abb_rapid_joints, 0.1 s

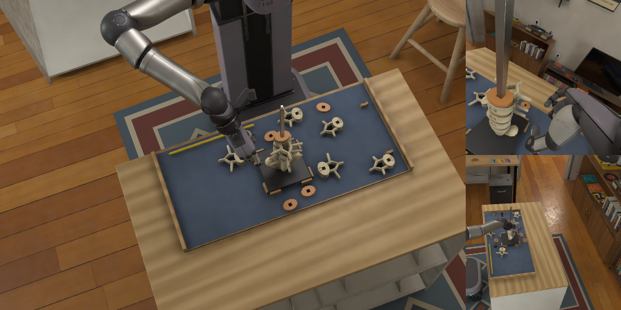R joints 129 73 39 118 80 36 -119, 485 -188 983, -5 41 -91, 99 -6 -8, 25, tips 13 13 90, 13 65 92, 6 37 62, -9 33 55. Torso joints 808. Base. Camera 1181 -386 2475, -43 8 -90, 33 94 -7
MoveAbsJ [128.9,72.7,38.9,117.9,79.8,35.7,-119.3], vmax, fine, tool0;
g_MoveTo 25.5;
Set_thumb [13.1,13.2,90.4];
Set_index [13.4,65.5,91.7];
Set_middle [5.6,37.1,61.8];
Set_ring [-8.8,33.4,55.2];
Set_torso [807.8];
Set_base [0.0,0.0,0.0];

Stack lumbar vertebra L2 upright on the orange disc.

MoveAbsJ [127.7,90.3,33.3,125.0,60.4,35.4,-112.8], vmax, fine, tool0;
g_MoveTo 25.7;
Set_thumb [13.3,12.7,90.5];
Set_index [13.5,65.8,91.9];
Set_middle [5.7,37.1,62.0];
Set_ring [-8.4,33.9,54.7];
Set_base [0.0,0.1,0.0];
